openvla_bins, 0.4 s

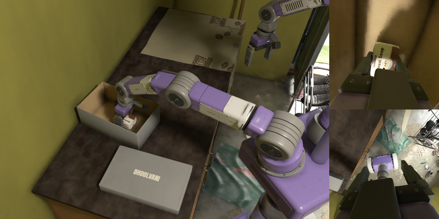R 396 -214 1290, 0 67 74, 90 -33 30, 94. L -183 45 1373, -15 60 78, 47 -65 59, 65. Camera 1082, 0 -67 -74

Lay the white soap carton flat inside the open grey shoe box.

128 128 128 128 128 128 255 128 134 135 128 128 128 161
